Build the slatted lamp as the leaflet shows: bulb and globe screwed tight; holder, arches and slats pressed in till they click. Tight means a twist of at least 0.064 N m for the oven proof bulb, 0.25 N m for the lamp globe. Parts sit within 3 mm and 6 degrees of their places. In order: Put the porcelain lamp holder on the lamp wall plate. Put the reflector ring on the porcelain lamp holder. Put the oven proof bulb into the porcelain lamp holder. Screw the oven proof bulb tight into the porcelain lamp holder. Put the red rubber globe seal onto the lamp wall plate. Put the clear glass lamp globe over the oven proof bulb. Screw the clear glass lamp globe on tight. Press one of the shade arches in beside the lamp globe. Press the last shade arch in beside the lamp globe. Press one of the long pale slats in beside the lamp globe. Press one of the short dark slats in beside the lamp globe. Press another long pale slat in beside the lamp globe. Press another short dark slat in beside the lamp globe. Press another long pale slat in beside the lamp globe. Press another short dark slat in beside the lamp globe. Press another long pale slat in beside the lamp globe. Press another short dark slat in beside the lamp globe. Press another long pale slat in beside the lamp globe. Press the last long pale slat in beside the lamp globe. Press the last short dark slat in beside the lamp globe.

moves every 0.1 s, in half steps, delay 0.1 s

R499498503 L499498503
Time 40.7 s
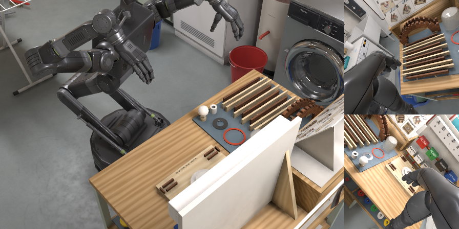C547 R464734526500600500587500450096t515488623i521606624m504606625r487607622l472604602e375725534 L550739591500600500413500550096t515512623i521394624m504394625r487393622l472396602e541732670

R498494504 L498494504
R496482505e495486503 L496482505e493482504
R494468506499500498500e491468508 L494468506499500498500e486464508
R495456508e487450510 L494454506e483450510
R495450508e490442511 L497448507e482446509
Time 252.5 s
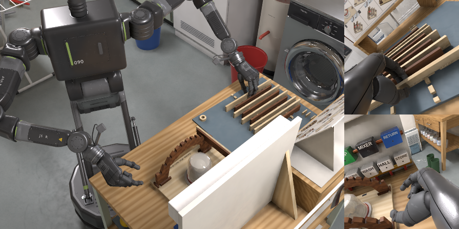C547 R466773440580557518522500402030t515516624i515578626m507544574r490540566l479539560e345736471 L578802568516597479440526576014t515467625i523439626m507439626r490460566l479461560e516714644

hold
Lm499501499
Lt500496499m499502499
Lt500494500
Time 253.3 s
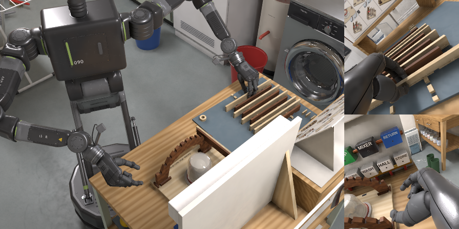C547 R466773440580557518522500402030t515516624i515578626m507544574r490540566l479539560e345736471 L577802568516597479440526576008t515461625i524438626m506438626r490460566l479461560e516715644

Lt500493497i500506498m500505498r500500498l500499499
Lt501488494i499509497m500508496r500500497l500500497
Lt502484493i498510496m500509496r500500497
L498498501i498510497r500500497l501500497
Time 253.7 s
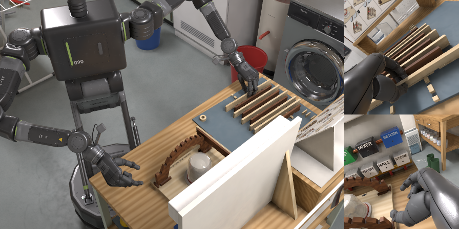C547 R466773440580557518522500402030t515516624i515578626m507544574r490540566l479539560e345736471 L578802568516597479440526576004t516458623i524440625m506439625r490460564l479461558e516715644

L497492499r500500497
L499468498r500500497l501499498
L499442494r500500497l500500498
L491422473502508499500m499508497l500500498
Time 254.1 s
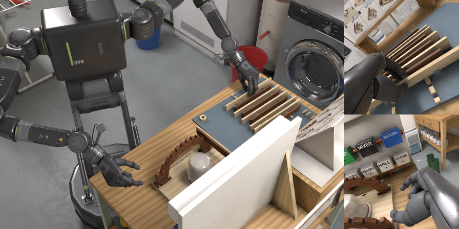C547 R466773440580557518522500402030t515516624i515578626m507544574r490540566l479539560e345736471 L578799568516597480440526576003t516458623i524440625m507440625r490460561l479460555e516713644

L481422444502518499500r500499497l500500498
L469434416503528501500
L463448403504534500500
L460458398504536500500r499499499l500499499e540470450
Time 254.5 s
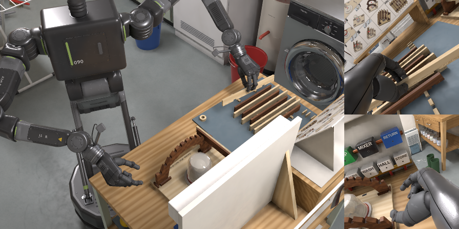C547 R466773440580557518522500402030t515516624i515578626m507544574r490540566l479539560e345736471 L573785557513597479451524583003t516458623i524440625m506440625r491459558l479460552e517701640

L460462398504536500500e541476448
L456462396503536501500e540482446
L454460395503536501500r500499499l500499499
L456460396504536500500
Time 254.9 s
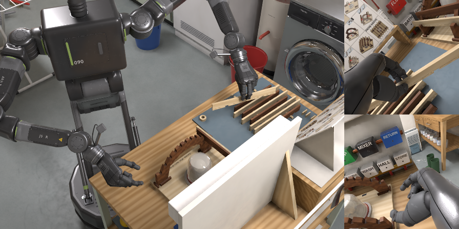C547 R466773440580557518522500402030t515516624i515578626m507544574r490540566l479539560e345736471 L566778537508598480473522594003t516458623i524440625m506440625r490459557l479459552e525695630

L459460396503536498500
L457458393503538498500
L452454389503538501500
L449456391503536501500
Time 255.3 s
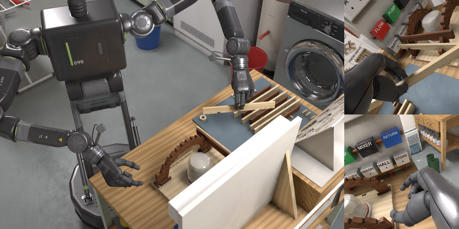C547 R466773440580557518522500402030t515516624i515578626m507544574r490540566l479539560e345736471 L557770517504598481497519598003t516458623i524440625m506440625r490458556l478459551e533695618

L445460393503536501500t501486495r500499499
L443464397503538498500
L441468400502538499500
L435474403502536499500
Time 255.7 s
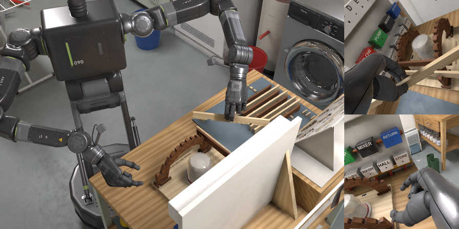C547 R466773440580557518522500402030t515516624i515578626m507544574r490540566l479539560e345736471 L546764496499599484522516596003t515458624i524441625m506440625r490457556l478459551e542708605

L432478406503534501500
L426484407504536500500
L422488409504536500500
L419490411503538498500e476542363
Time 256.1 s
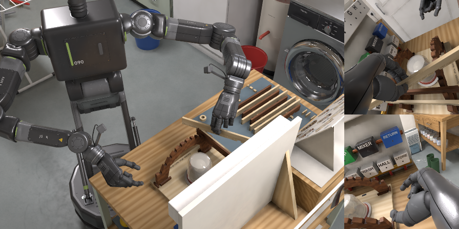C547 R466773440580557518522500402030t515516624i515578626m507544574r490540566l479539560e345736471 L534760477495599487545514588003t515458624i524441625m506440625r490457556l478459551e545735581

L415490413503536498500
L415490416503536498500
L414496419503534498500
L414504419502528499500
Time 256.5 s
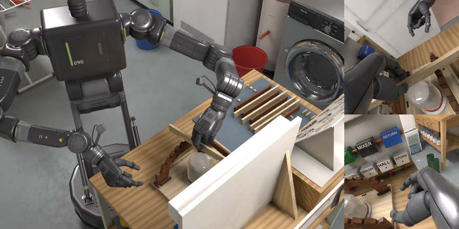C547 R466773440580557518522500402030t515516624i515578626m507544574r490540566l479539560e345736471 L517759460493599492565511575003t515458624i524441625m506440625r490457556l478459551e539742555

L412516420502520499500
L418530425500512500500
L428544438
L450566460
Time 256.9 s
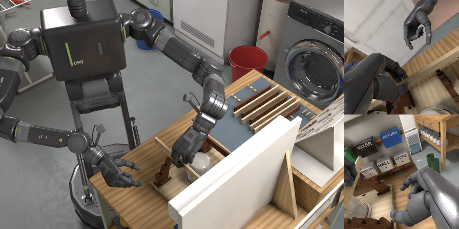C547 R466773440580557518522500402030t515516624i515578626m507544574r490540566l479539560e345736471 L501764444492600494574510566003t515458624i524441625m506440625r490457556l478459551e528743535

L471582482
L489572497t503485494
L494548501
L496524500
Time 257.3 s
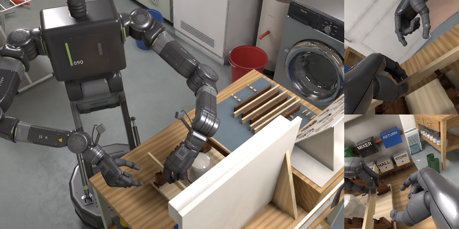C547 R466773440580557518522500402030t515516624i515578626m507544574r490540566l479539560e345736471 L496778440492600494574510566003t516458624i524441625m506440625r490457556l478459551e523749532

L496512500
L497504499
hold
hold
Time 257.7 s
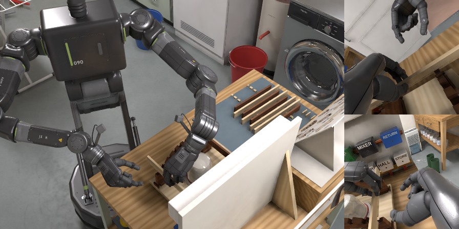C547 R466773440580557518522500402030t515516624i515578626m507544574r490540566l479539560e345736471 L496781440492599493574510566003t516458624i524441625m506440625r490457556l478459551e523751533

hold
L499498503502500499500
L500502504503500498500
L500504504505500497500
L500508504
L499508503502500496500
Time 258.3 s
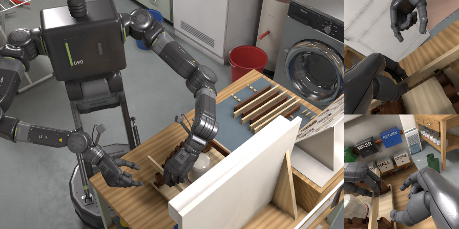C547 R466773440580557518522500402030t515516624i515578626m507544574r490540566l479539560e345736471 L496782440494600495574508567003t516458624i524441625m506440625r490457556l478459551e522751532

L498508501
L497508499
L497508499
L498510501
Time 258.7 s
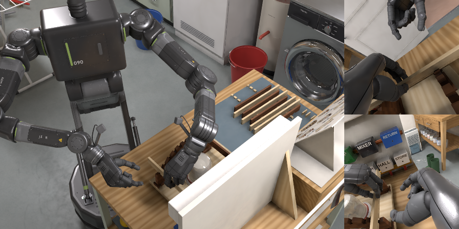C547 R466773440580557518522500402030t515516624i515578626m507544574r490540566l479539560e345736471 L496784440495600497574506567003t516458624i524441625m506440625r490457556l478459551e522751532

L497508502
L497508502
L498508501
L498508501
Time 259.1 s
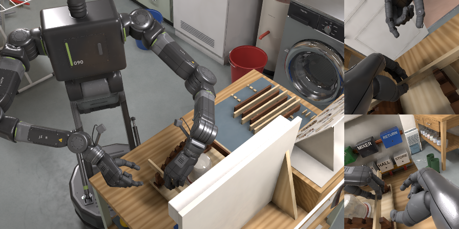C547 R466773440580557518522500402030t515516624i515578626m507544574r490540566l479539560e345736471 L496786440495600497574506567003t516458624i524441625m506440625r490457556l478459551e522752532

L498510501
L498510501
hold
L498498501t502486494
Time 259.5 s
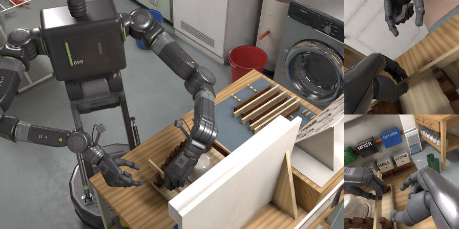C547 R466773440580557518522500402030t515516624i515578626m507544574r490540566l479539560e345736471 L496787440495600496574506567003t516458624i524441625m506441625r490457556l478459551e521752532

hold
hold
hold
hold
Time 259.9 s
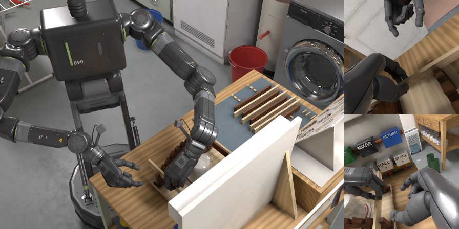C547 R466773440580557518522500402030t515516624i515578626m507544574r490540566l479539560e346736471 L496786440495600497574506567003t516459624i524441625m506441625r490457556l478459551e521752532

hold
Lt501492498i499504499m500503499
L498496501t501500500i500501500m500501500
Lt500501500i500499500m500499500
L498490504t500501500i500498500m500498500
L498466504t500502500i500498500m500498500
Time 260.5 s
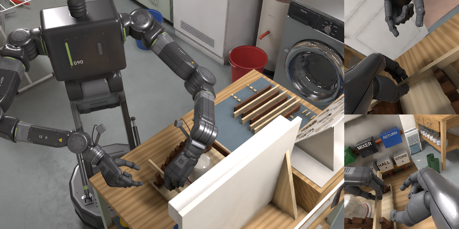C547 R466773440580557518522500402030t515516624i515578626m507544574r490540566l479539560e345736471 L496786440495600497574506567006t516461624i524440626m507440625r490457556l478459551e521752532

L499434503t500502500i500497500m500497500
L503408505498498501500
L513402513498496501500t500505500i500500499m500499500r500502504l500501504
L537424539498486501500i500501500m500501500r500501503l500501503
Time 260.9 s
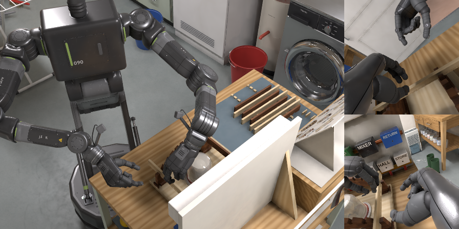C547 R466773440580557518522500402030t515516624i515578626m507544574r490540566l479539560e345736471 L497774441495600496574507567012t516463624i524437626m507437625r490457556l478459551e523748531

L566454563497474499500t499504500r500502506l501502505
L585478580496468500500t499503500r500501504l500500503
L590484584496466500500l500500503
L587486583497466502500r500500502l500500503e552488611
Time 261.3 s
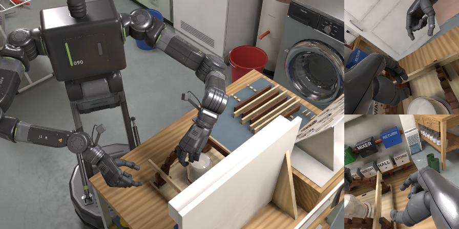C547 R466773440580557518522500402030t515516624i515578626m507544574r490540566l479539560e345736471 L510765452496600492561509578016t515468624i524438626m507438625r490460562l478460556e532746543

L582490584496466500500r500500502l500500502
L577496587496466500500r500500502
L572504590496466500500r500500502l501500501
L568510594496466500500r500500502
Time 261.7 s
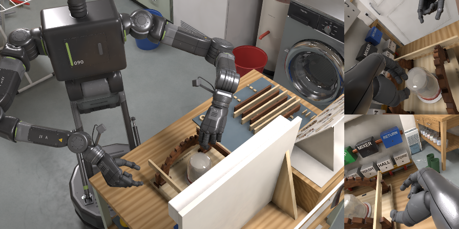C547 R466773440580557518522500402030t515516624i515578626m507544574r490540566l479539560e345736471 L527764469498599488541512590016t515469624i524438626m507438625r490460564l478460559e541743566

L562516596496466500500
L555520600496468500500l500501501
L552522602496468500500
L551522605496468500500e473312588
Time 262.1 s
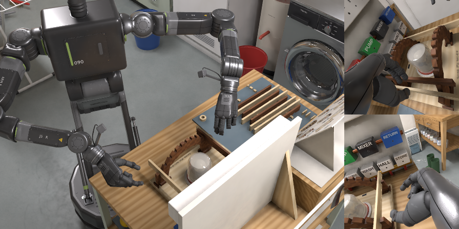C547 R466773440580557518522500402030t515516624i515578626m507544574r490540566l479539560e345736471 L539768488500599485520515597016t515469624i524438626m507438625r490460566l479461560e545728593

L553522604496466500500
L557522603496464500500
L557524603496466500500
L557524603496466500500
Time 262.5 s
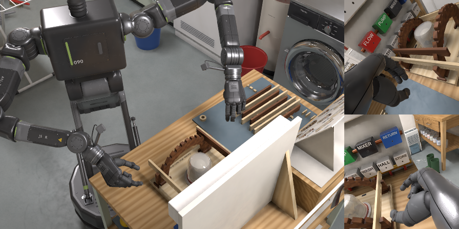C547 R466773440580557518522500402030t515516624i515578626m507544574r490540566l479539560e345736471 L550773508504598482497518598016t515469624i524438626m507438625r490460566l479461560e538696607

L556524602496466500500
L558524605497466499500
L560520604497466499500
L558520605497466499500
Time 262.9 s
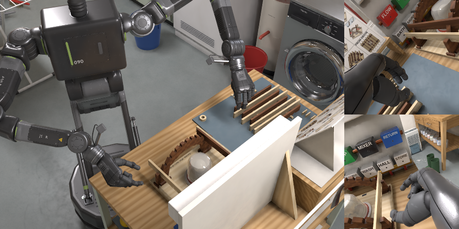C547 R466773440580557518522500402030t515516624i515578626m507544574r490540566l479539560e345736471 L562778528508598480475521594016t515469624i524438626m507438625r490460566l479461560e531691619

L553522604496466500500
L551522605496468500500
L553522604496468500500
L550532596497468499500
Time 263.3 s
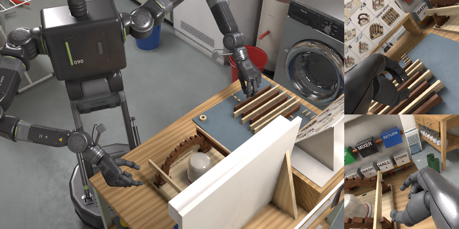C547 R466773440580557518522500402030t515516624i515578626m507544574r490540566l479539560e345736471 L574782549512597479454524585016t515469624i524438626m507438625r490460566l479461560e524696632

L543546584497472499500
L529556553500482500500
L515556521500492500500
L504536502
